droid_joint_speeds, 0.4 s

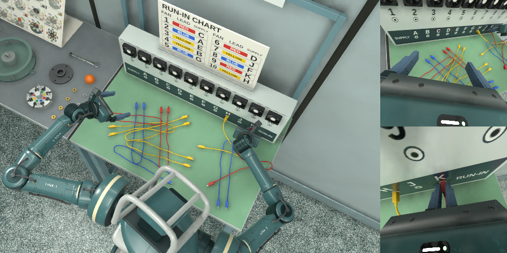R joints 69 26 -73 87 -147 72 61, 644 -111 60, 70 0 -71, 0 -100 1, 11. L joints 79 111 -74 120 -60 39 -28, 415 412 211, 75 -39 -53, -46 -89 0, 110. Torso joints 356. Base. Camera -140 -139 1593, 40 16 -90, 46 -88 4

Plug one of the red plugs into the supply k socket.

[-0.01, 0.02, 0.00, 0.06, -0.01, 0.03, 0.02, 1.00, 0.00, 0.01, 0.00, 0.01, 0.00, 0.00, 0.00, 0.00, 0.000, 0.000, 0.000, 0.000]
